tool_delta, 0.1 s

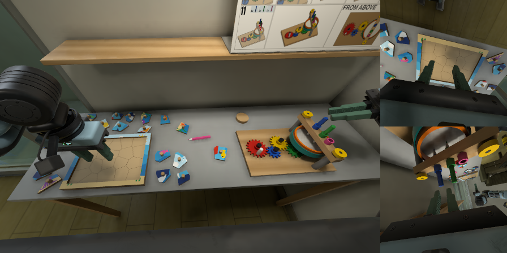R 433 296 284, -82 51 25, -29 0 -96, 16. L -251 345 169, 0 100 0, -100 0 -5, 45. Base. Head -3 52. Camera 1237, 0 78 62, 100 0 0

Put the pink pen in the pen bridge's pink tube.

R487512510510509507500 L500500500 B500500500 E499500
